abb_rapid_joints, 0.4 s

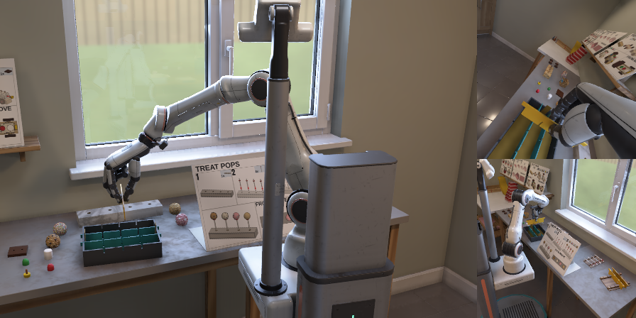R joints -44 19 98 31 50 -87, 422 522 192, 0 5 -100, -2 100 5, 0, tips 21 57 176, 33 76 178, 9 76 177, -15 61 79, -31 59 72. Torso joints 481. Base. Camera -1197 548 832, 92 -24 -30, -25 -97 2
MoveAbsJ [-44.2,18.7,97.5,30.8,49.6,-87.4], vmax, fine, tool0;
g_MoveTo 0.0;
Set_thumb [21.2,57.3,175.9];
Set_index [33.5,76.1,178.0];
Set_middle [8.8,76.3,177.4];
Set_ring [-14.6,60.8,79.1];
Set_little [-31.3,59.2,71.9];
Set_torso [480.5];
Set_base [0.0,0.0,0.0];

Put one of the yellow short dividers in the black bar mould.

MoveAbsJ [-45.2,24.1,100.4,40.7,42.3,-94.9], vmax, fine, tool0;
Set_thumb [22.4,72.2,170.9];
Set_index [32.0,69.2,175.6];
Set_middle [8.6,69.7,174.0];
Set_ring [-15.0,61.3,78.8];
Set_little [-30.6,59.1,71.9];
